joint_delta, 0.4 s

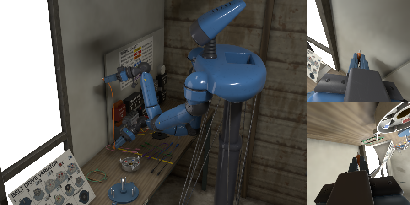R joints -3 -4 106 39 -55 135, 560 -76 114, 67 55 -50, -64 77 -1, 10. L joints -45 47 114 -47 -96 15, 595 -68 552, 95 9 -32, 9 -100 0, 10. Torso joints 713. Base. Camera 103 1766 1256, 11 -91 -41, -99 -12 1

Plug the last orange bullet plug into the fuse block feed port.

R498498528458476437490 L511469533517491495490 B500500500
